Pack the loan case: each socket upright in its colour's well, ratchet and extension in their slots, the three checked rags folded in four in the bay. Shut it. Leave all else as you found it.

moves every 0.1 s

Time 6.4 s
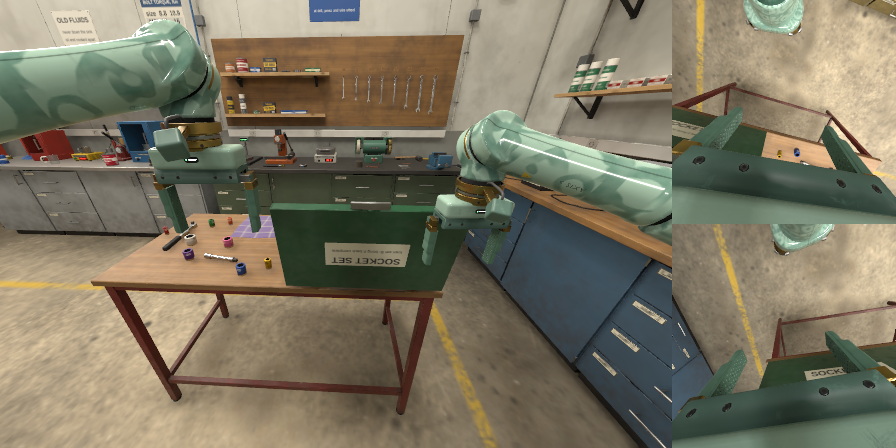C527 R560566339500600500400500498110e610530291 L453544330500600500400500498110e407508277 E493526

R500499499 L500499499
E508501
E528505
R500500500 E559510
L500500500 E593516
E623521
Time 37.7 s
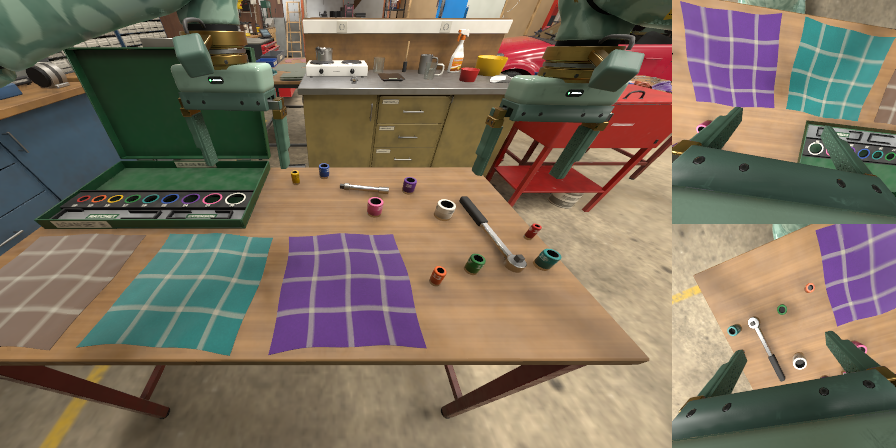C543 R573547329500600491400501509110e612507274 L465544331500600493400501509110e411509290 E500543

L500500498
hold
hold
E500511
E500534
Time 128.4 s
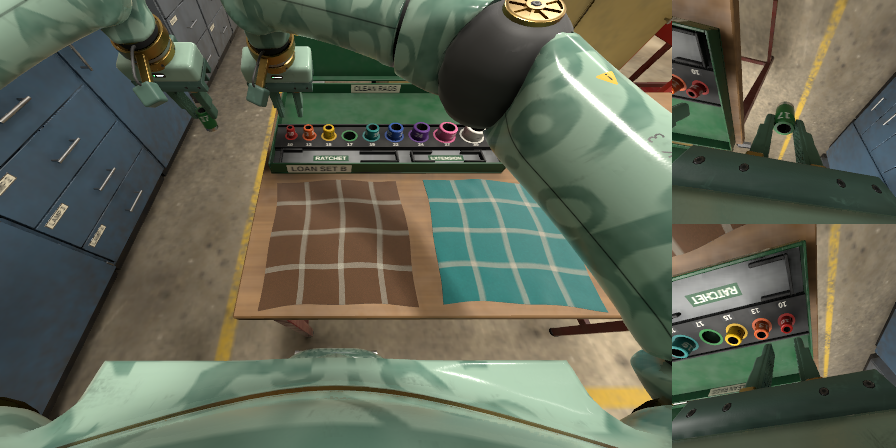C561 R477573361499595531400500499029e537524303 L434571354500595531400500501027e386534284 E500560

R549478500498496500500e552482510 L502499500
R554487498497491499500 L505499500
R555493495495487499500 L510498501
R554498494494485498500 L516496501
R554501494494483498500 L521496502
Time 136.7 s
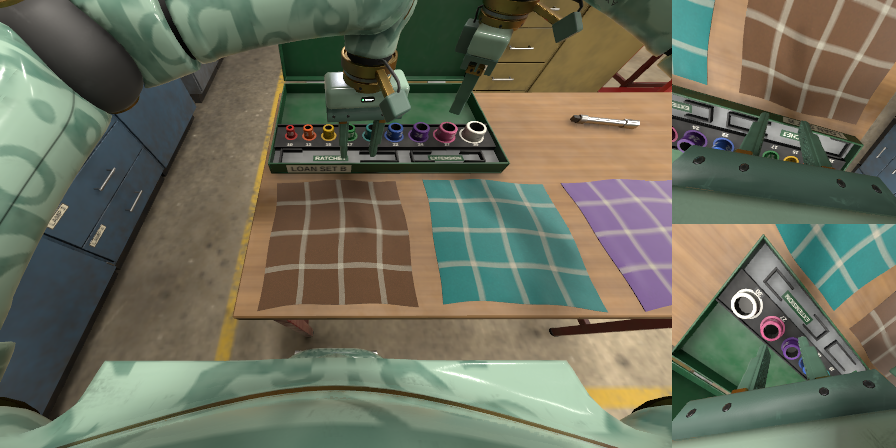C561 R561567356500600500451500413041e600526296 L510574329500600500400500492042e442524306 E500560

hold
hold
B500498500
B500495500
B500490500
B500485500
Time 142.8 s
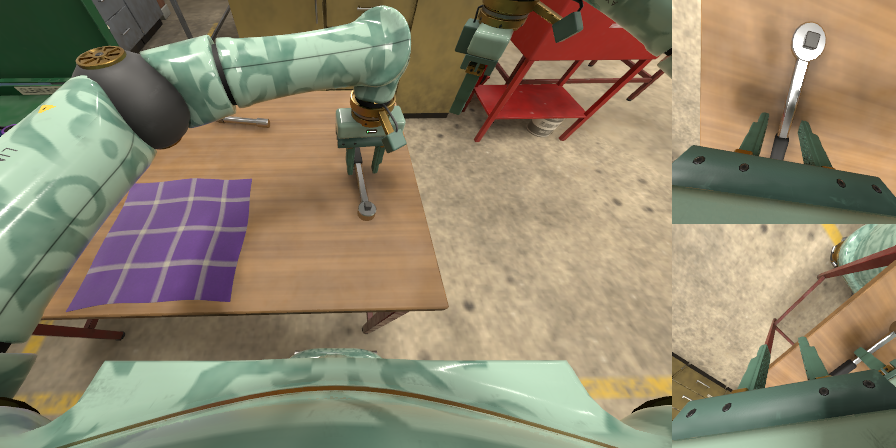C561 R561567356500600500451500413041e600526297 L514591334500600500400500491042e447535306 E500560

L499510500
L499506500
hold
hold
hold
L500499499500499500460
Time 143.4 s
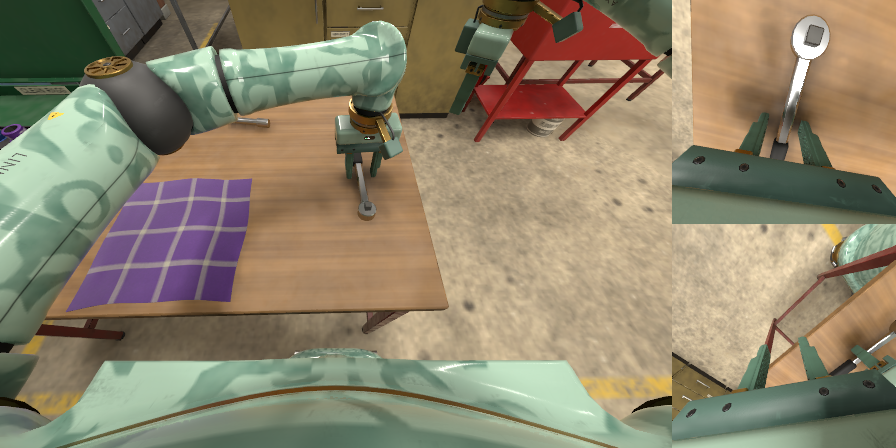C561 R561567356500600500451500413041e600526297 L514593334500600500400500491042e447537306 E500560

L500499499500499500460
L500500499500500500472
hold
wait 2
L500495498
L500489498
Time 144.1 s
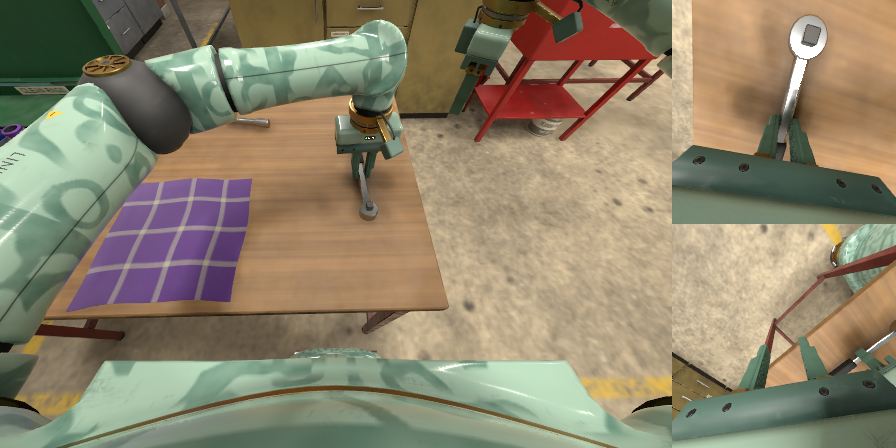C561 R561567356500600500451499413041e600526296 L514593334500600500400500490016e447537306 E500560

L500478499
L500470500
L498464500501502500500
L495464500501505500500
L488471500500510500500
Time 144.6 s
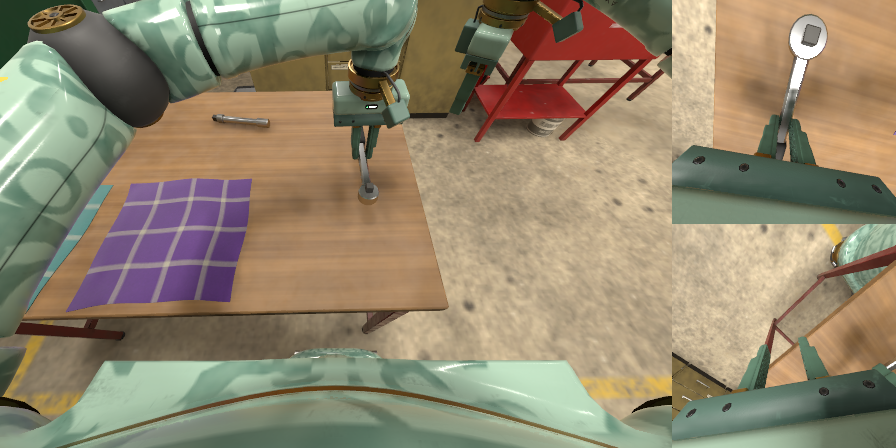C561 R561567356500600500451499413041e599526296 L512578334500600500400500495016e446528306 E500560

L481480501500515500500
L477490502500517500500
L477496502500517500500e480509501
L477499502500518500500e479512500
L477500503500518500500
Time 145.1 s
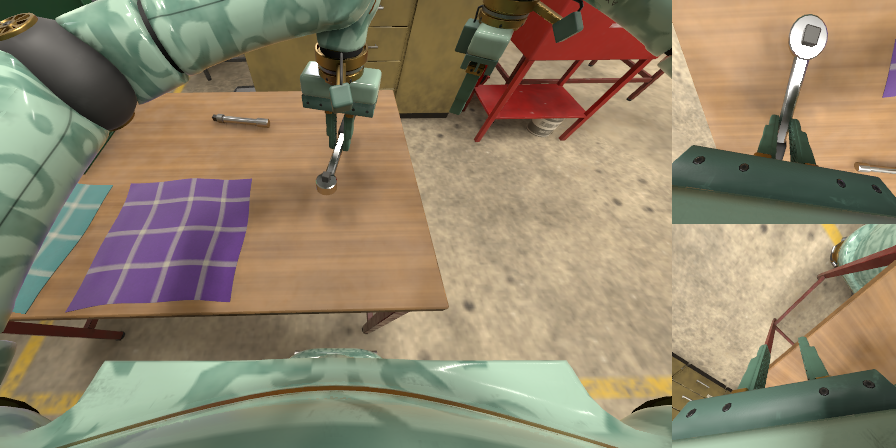C561 R561567356500600500451499413041e600526296 L501575335500600500404500527016e436529306 E500560

L477498503500517500500
L477497504501517500500
L477496504501518500500
L477496503500518501500
L477497503500517501500
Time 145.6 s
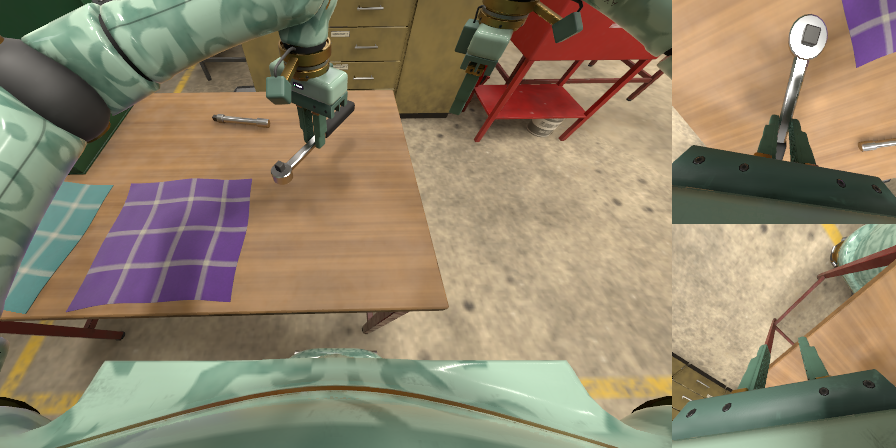C561 R561567356500600500451499413041e600526296 L489574337500600500418500557016e426533305 E500560

L477498503500517500500
L476499503500517500500
L476499502500518500500
L476498501500518500500
L476498501500517500500
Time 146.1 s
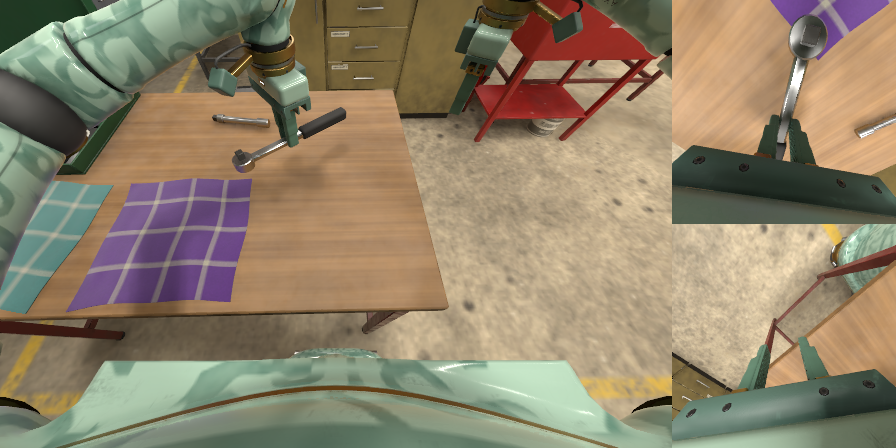C561 R561567356500600500451499413041e600526296 L476574338500600500440501580016e417536302 E500560

L477497502501517500500e485510495
L478497503501517500500
L478498503500518500500
L478498502500518500500
L478499502500517500500
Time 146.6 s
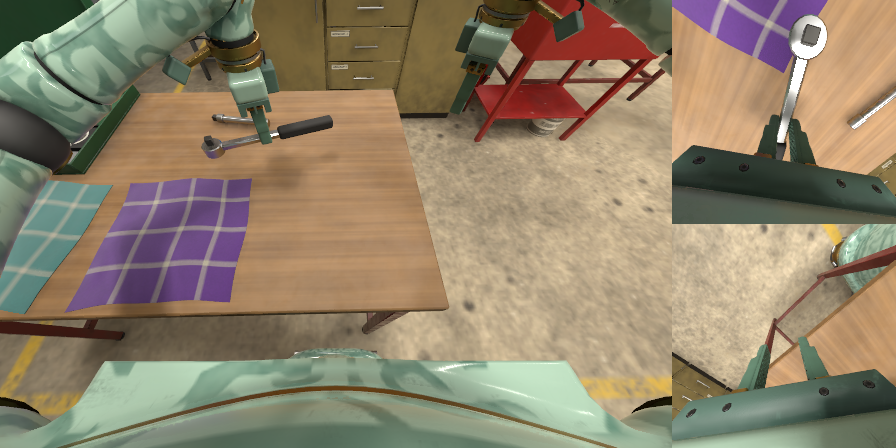C561 R561567356500600500451500413041e600526296 L465574340500600500469500595016e409541299 E500560

L478498502500517500500e485500493
L478498503500517500500e486499493
L479498504501515500500e487499493
L484498503501511500500e491498495
L490497502500507500500e494496497
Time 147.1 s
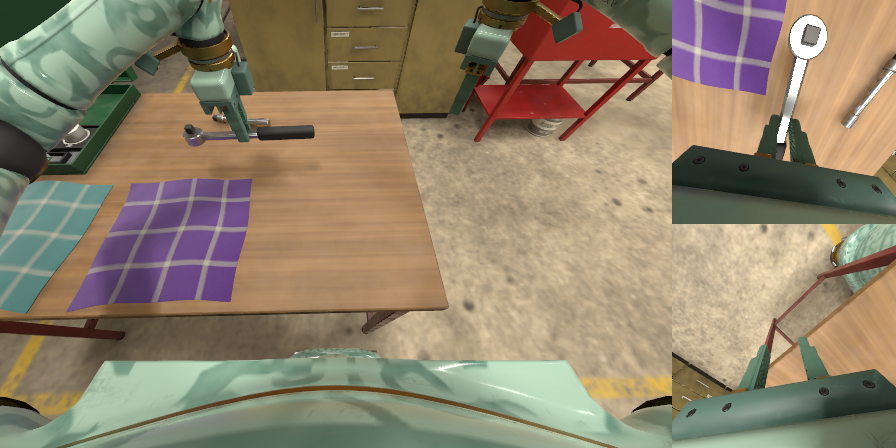C561 R561567356500600500451499413041e600526296 L455575342500600500495500600016e403542296 E500560

L496497501500504500500e497496499
hold
hold
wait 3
L501498499
hold
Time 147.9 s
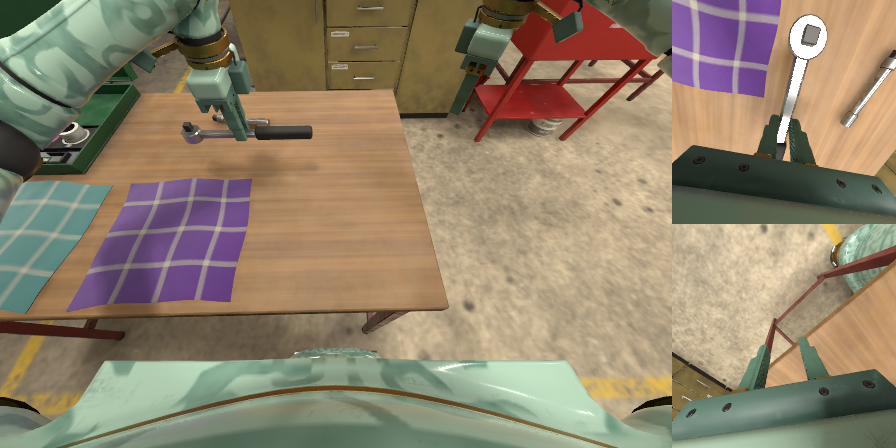C561 R561567356500600500451499413041e600526296 L454574342500600500497500600016e402541296 E500560

hold
L501497499
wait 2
B500504500
B501512500
B501521500
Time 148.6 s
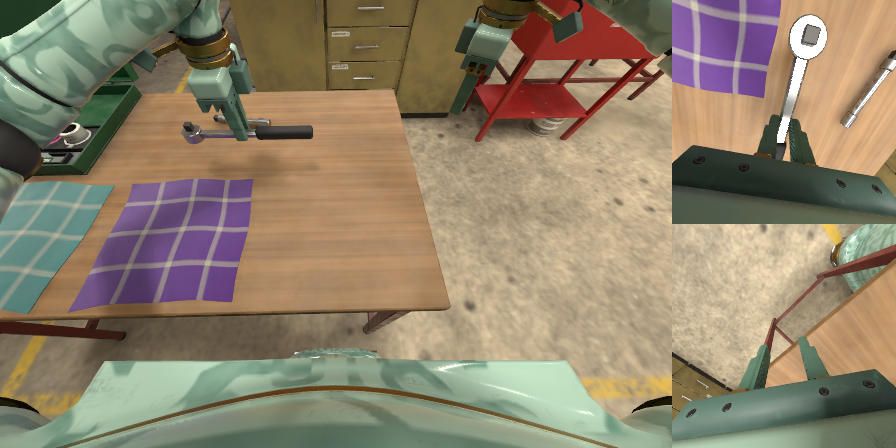C561 R561567356499600500451499413041e599526297 L454574342500600500497500600016e402540296 E500560

B501530501
B501539501
B502547501
B502553501
B502559502
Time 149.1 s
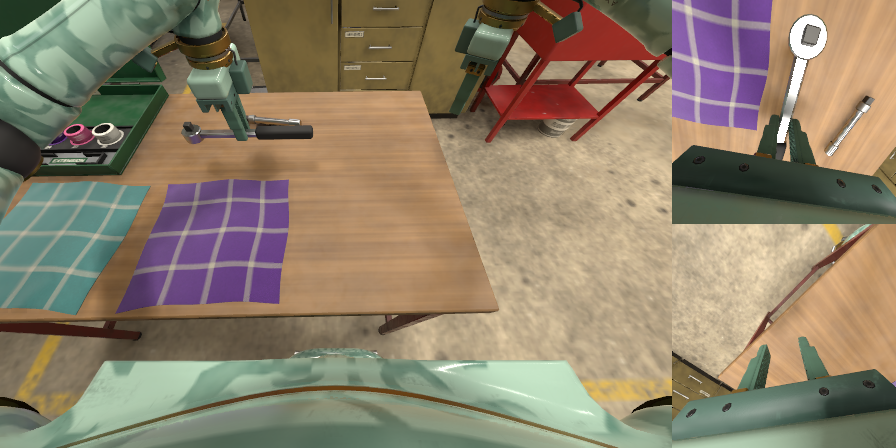C561 R561567356500600500451499413041e599526296 L454574342500600500497500600016e402540296 E500560

B503564502
B503569502
B503571501
B503572502
B503572502
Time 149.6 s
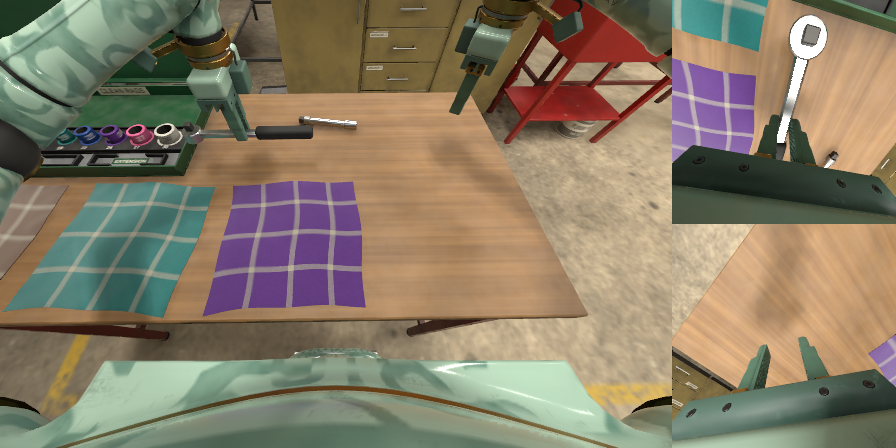C561 R561567356500600500451499413041e600526296 L454574342500600500497500600016e402540296 E500560

B503571502
B503570501
B502566501
B502561502
B502556502
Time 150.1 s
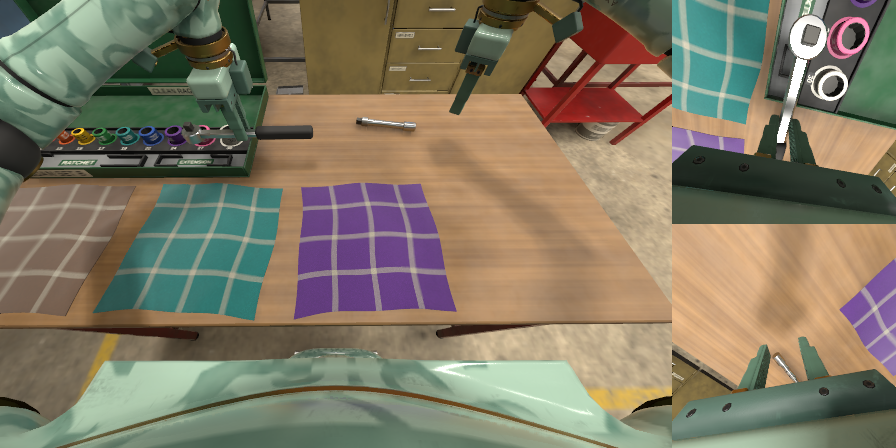C561 R561567356500600500451500413041e600526296 L455574342500600500497500600016e403540296 E500560

L501498499 B502549501
B502542501
B501534501
B501525501
B501515500
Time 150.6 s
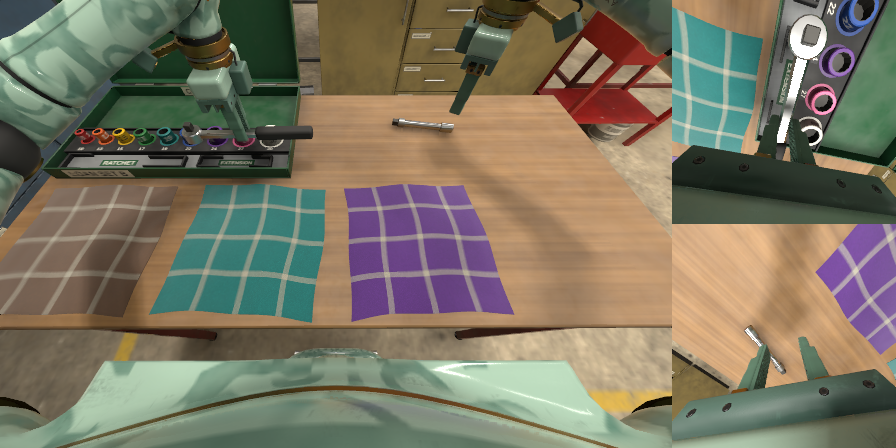C561 R561567356500600500451500413041e600526296 L455574342500600500497500600016e403541296 E500560

B500507500
hold
hold
hold
hold
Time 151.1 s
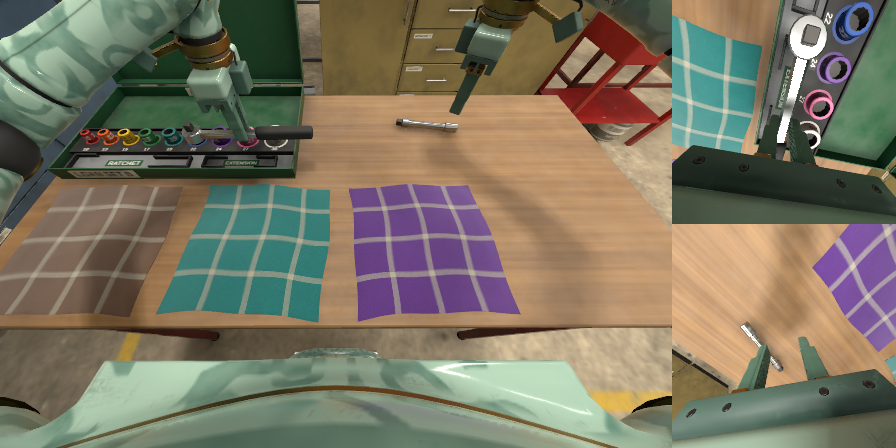C561 R561567356500600500451500413041e600526296 L454574342500600500497500600016e402541296 E500560

hold
hold
R499502504500498500500
R498506510500495500500
R496512518500490500500
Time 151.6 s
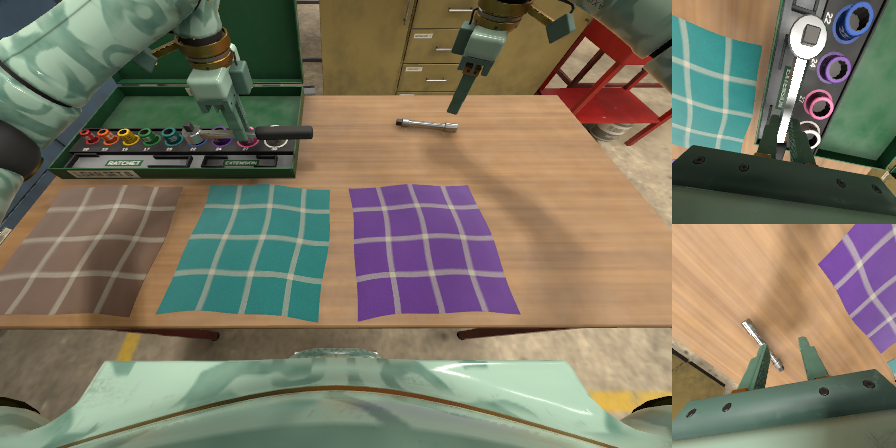C561 R560569359500600499455499411041e598527298 L454574342500600500497500600016e402541296 E500560

R495518525501485500500
R496523530501483500500
R497526530501483500500
R497527525501486499500
R497527518501490499500
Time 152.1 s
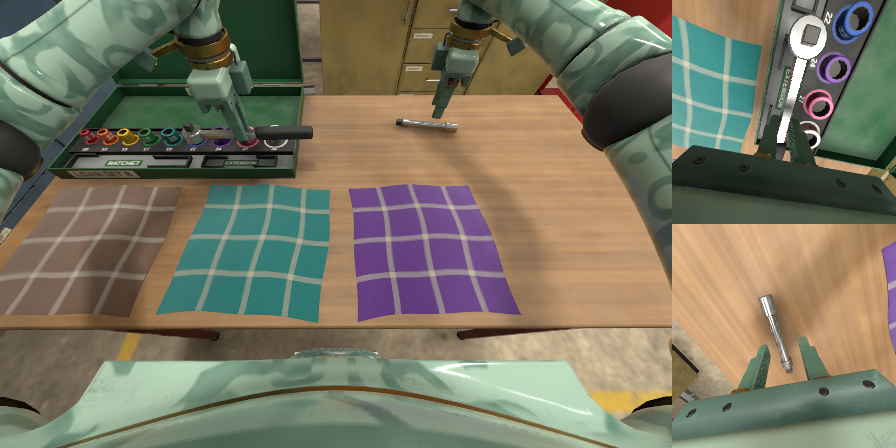C561 R558582373500600499481499402041e581535304 L454574342500600500497500600016e402540296 E500560

R498523510
R499519504501498500500
R500515501
R500514500
R500510499501500500500
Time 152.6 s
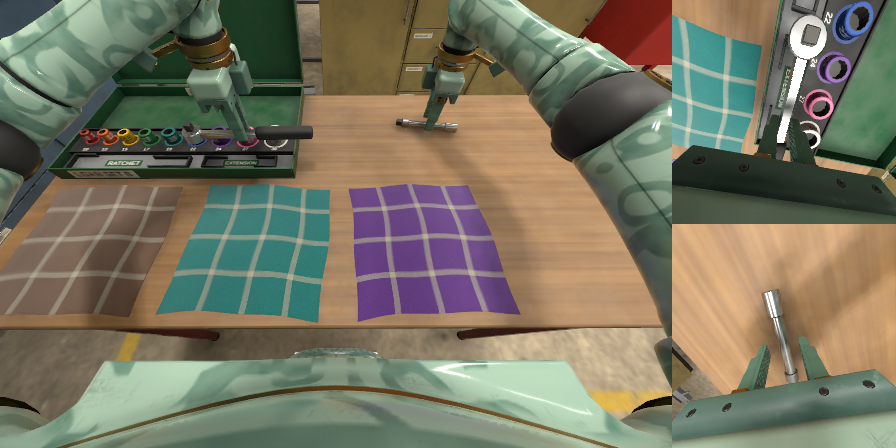C561 R558591375500600499484499401041e576539305 L454574342500600500497500600016e402541296 E500560

R500506499
hold
hold
hold
R500499499500500500460
hold
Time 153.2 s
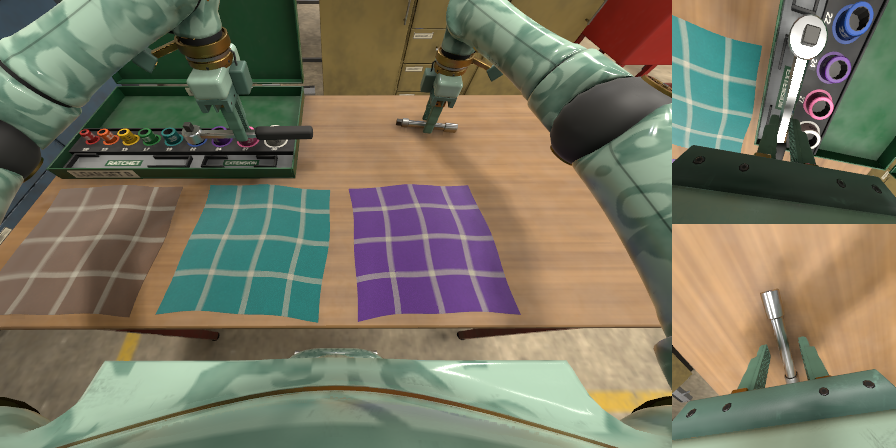C561 R558593375500600500484500401034e577541305 L454574342500600500497500600016e402541296 E500560

hold
hold
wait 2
R500494499
R500489499
R500480498
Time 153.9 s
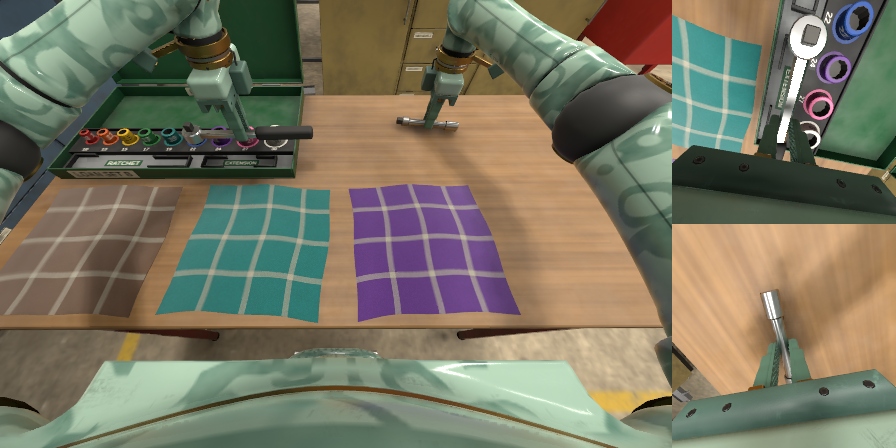C561 R558591375500600500484500401015e577540305 L454574342500600500497500600016e402541296 E500560

R500473497
R497466496
R493465492500499500500
R482472482500497500500
R472482473500496500500
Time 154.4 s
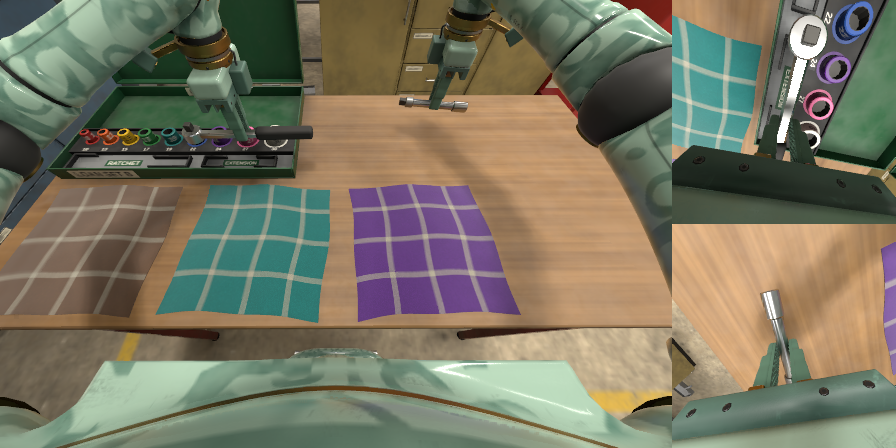C561 R554576371500600500485500401015e581534304 L454574342500600500497500600016e402541296 E500560

R465490466500495500500e516495496
R462495464499494500500
R462498463499494500500
R463498464499494500500
R464498466499495501500
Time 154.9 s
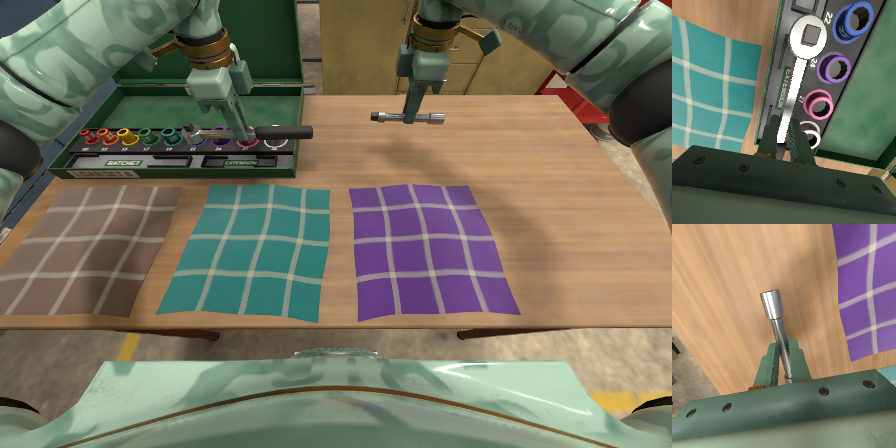C561 R536574354501600501495501400015e586532303 L454574342500600500497500600016e402540296 E500560

R466498469500495501500
R473499476500496500500
R483499484499497500500
R492499492
R497499496
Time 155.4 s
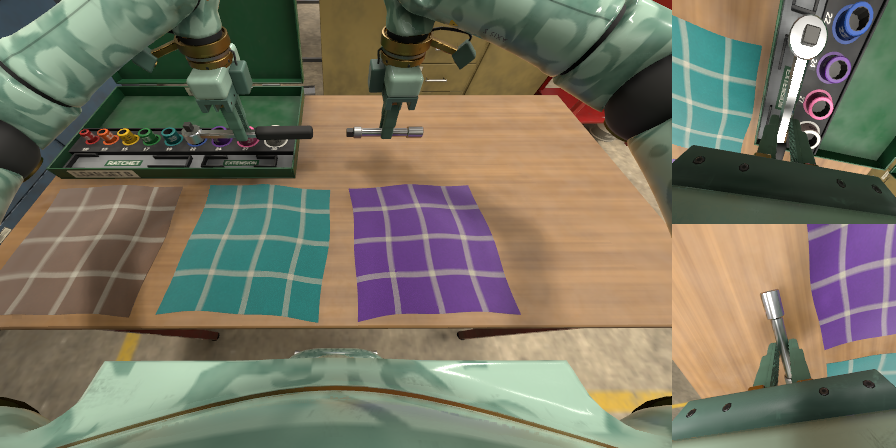C561 R524574344500600500501500400015e584531304 L454574342500600500497500600016e402540296 E500560

hold
hold
B500501500
B500506500
B499515500
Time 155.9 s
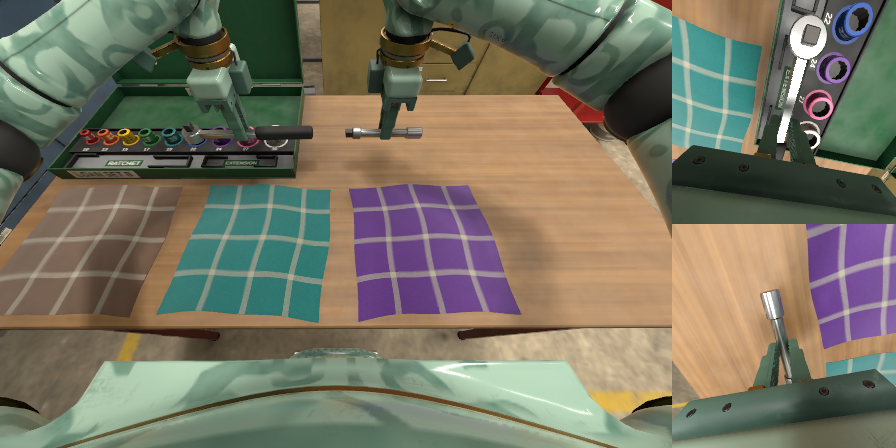C561 R524574344500600500501500400015e583531304 L454574342500600500497500600016e402540296 E500560

B499525500
B499535500
B498544500
B498551500
B497558500
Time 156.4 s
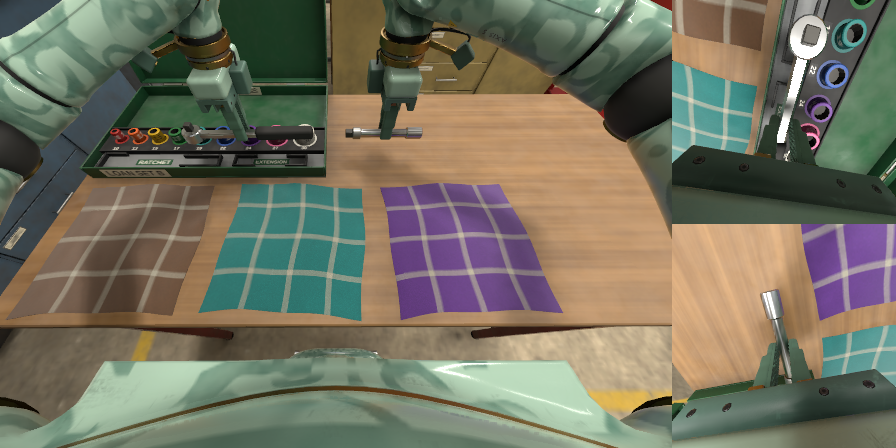C561 R524574344500600500501500400015e583531304 L454574342500600500497500600016e402540296 E500560

B497561500
B497563500
B498563500
B498561500
B498557500
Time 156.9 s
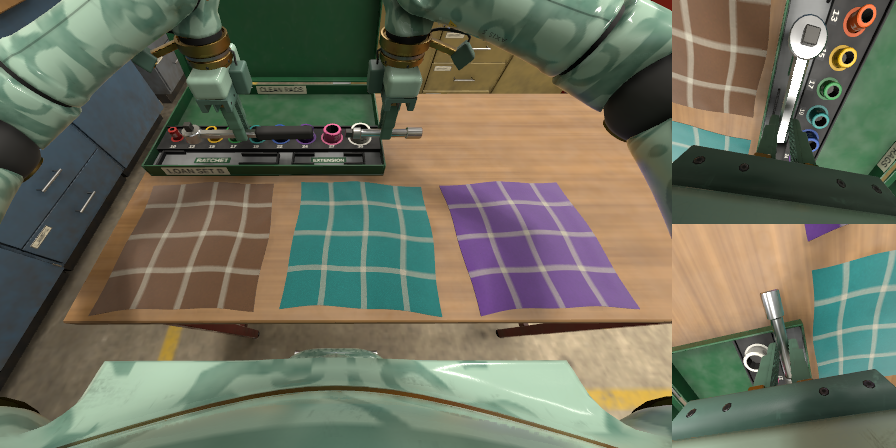C561 R524574344500600500501500400015e584531304 L454574342500600500497500600016e403540296 E500560

B497551500
R501498499 B498542500
B499534500
B499524500
B499513500
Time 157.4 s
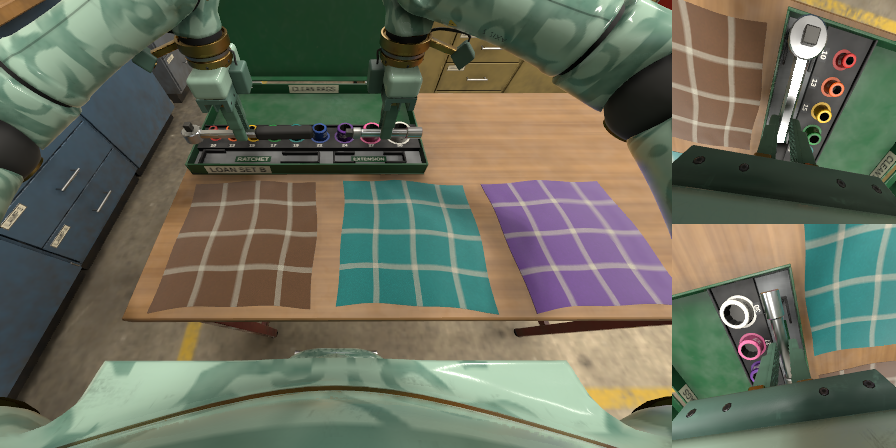C561 R524574344500600500501500400015e584531303 L454574342500600500497500600016e403540296 E500560

hold
hold
hold
hold
hold
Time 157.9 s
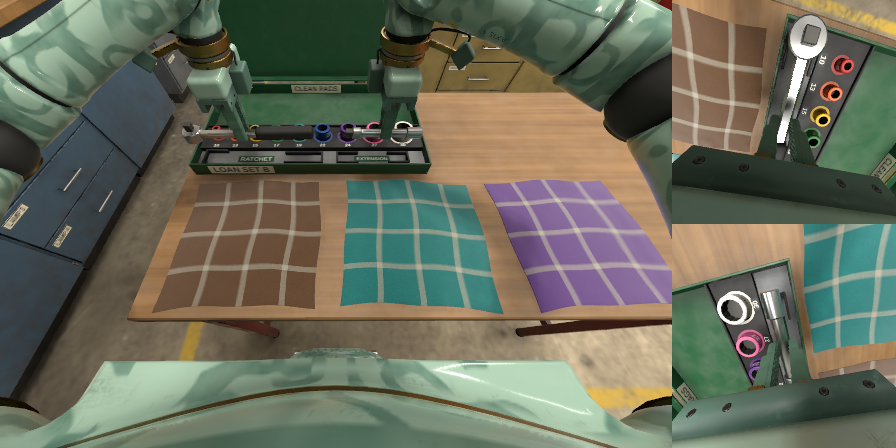C561 R524574344500600500501500400015e584531304 L454574342500600500497500600016e403540296 E500560

hold
hold
hold
R499499499 L500499499
R497504499 L503503500
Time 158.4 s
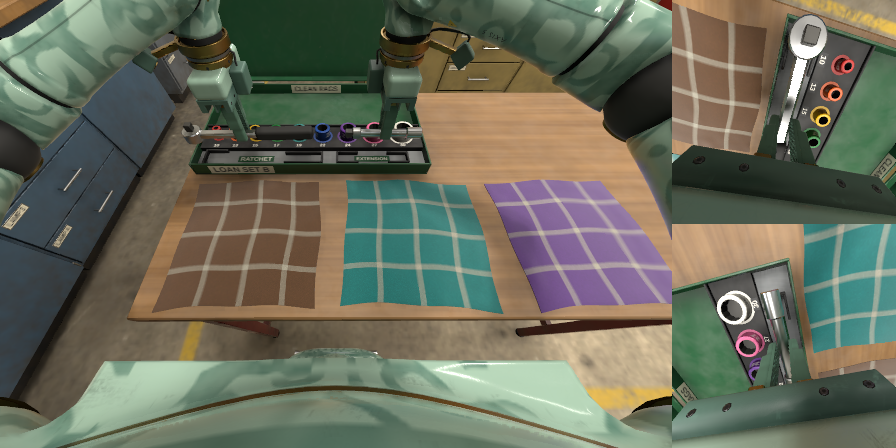C561 R524574344500600500501500400015e583531304 L454575342500600500497500600016e402541296 E500560

R495511499 L506510500500501500500
R494518499 L508517501
R493521499 L507521502501501500500
R495518499 L505518501
R498512499 L501513500
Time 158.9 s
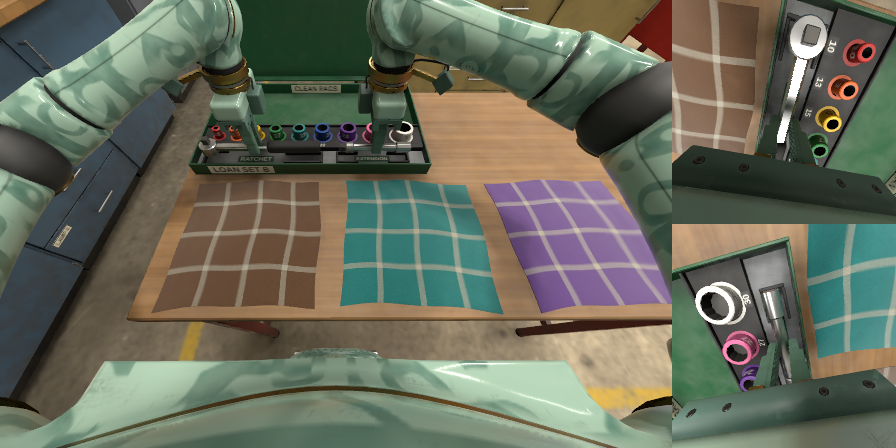C561 R521584344500600500501500400015e581537304 L457584343500600500498500600016e405547296 E500560

R500506498 L500506499
R500503498 L501503499
R500501499
hold
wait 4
L499497499
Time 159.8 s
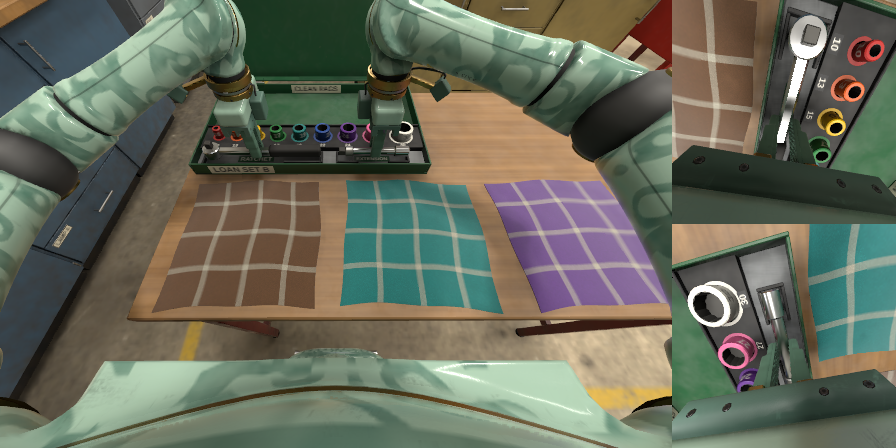C561 R521586344500600500501500400015e581538304 L458586343500600501498499600016e405549296 E500560

hold
hold
hold
R501499499500499500500 L500498498
L499499498
R501500499 L499499498500501500500
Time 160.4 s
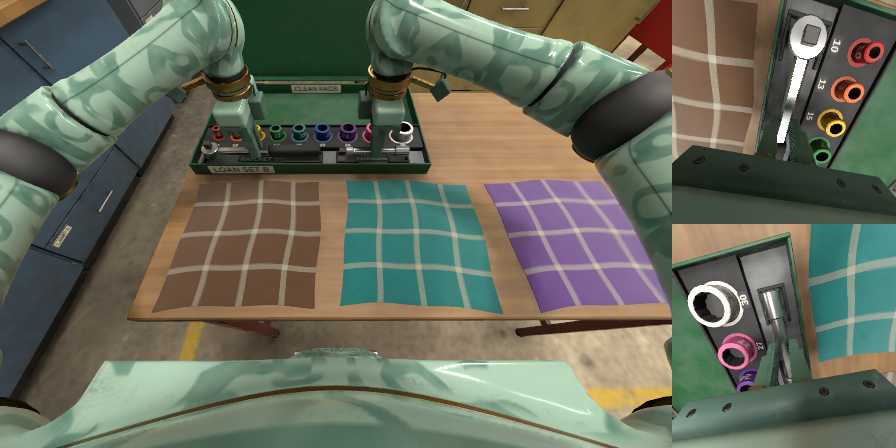C561 R521586344500600500502500400015e581539304 L457586343500600501498499600016e405549296 E500560

R500501499 L499499497
R500502499 L500500497
R500502499 L500501498
R501503499 L499502499
R501503499 L499502499
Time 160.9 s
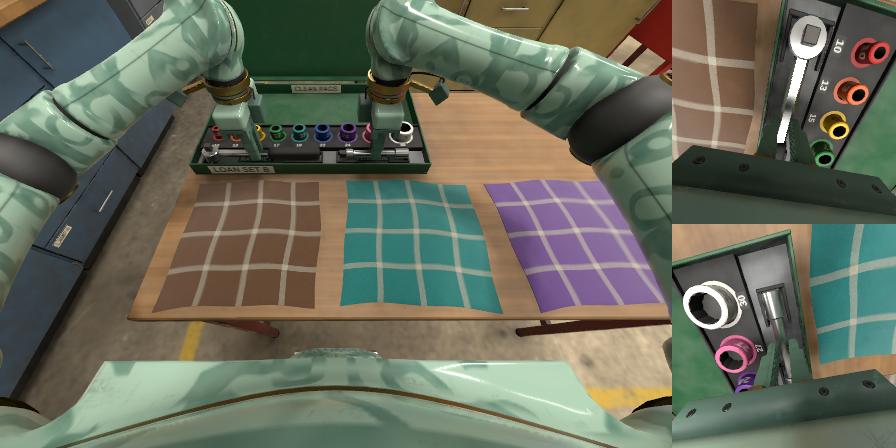C561 R521588344500600500502500400015e581540304 L457587342501600500499500600016e404550295 E500560

L499503499
R500500500
L499501499
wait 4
L499501500
hold
L498502500500500501500
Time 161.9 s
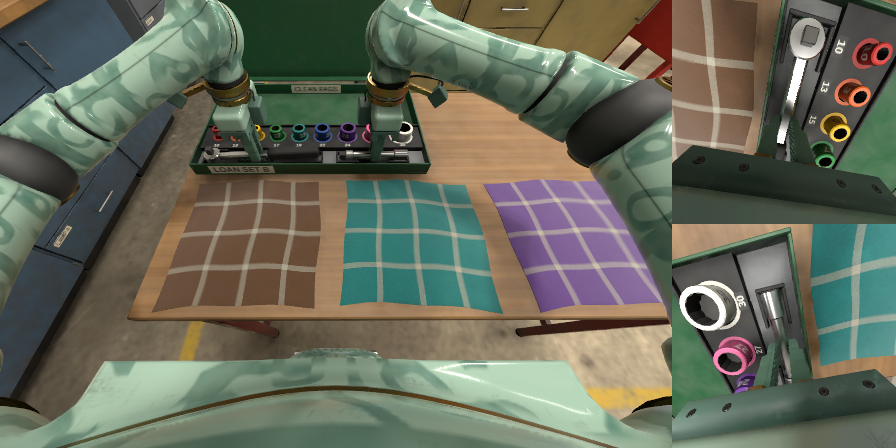C561 R521588344500600500502500400015e581540304 L457588343500600500499500600016e404551295 E500560

R500499499499500500500 L498502501500500502500
L498503501
R500499500500500500500 L498504501501500503500
L497505500501500504500
L497506501
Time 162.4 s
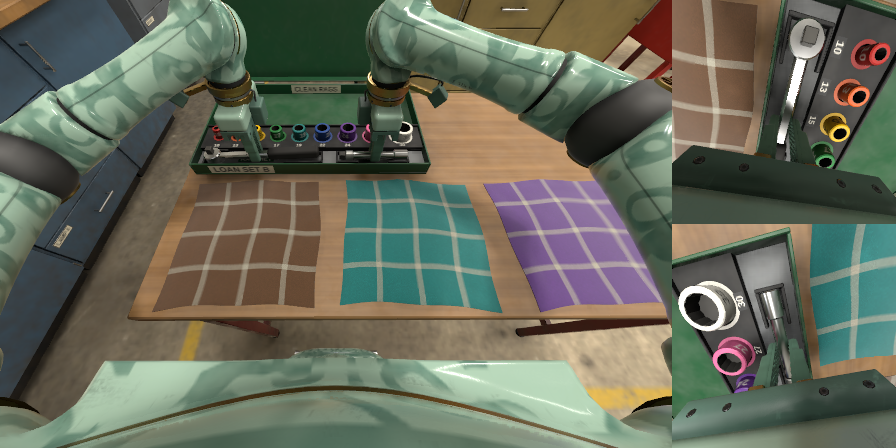C561 R521589344500600499502499400015e581541304 L456588343498600500499500600016e405550296 E500560

L497506500500500503500
L498506500
hold
hold
L498505500
L498504499
